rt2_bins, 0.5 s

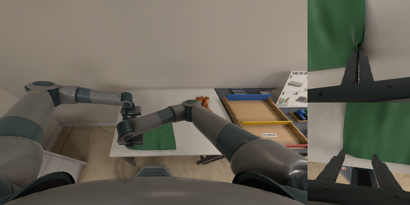R 310 117 33, 0 -2 -100, 2 -100 2, 66. L 501 139 6, 0 -7 -100, -2 100 -7, 4. Base. Head 0 52. Camera 130 2 717, 61 0 -79, 0 -100 0

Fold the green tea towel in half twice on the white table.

0 131 86 129 129 128 128 123 128 128 128 128 128 128 245 128 128 128 128 128
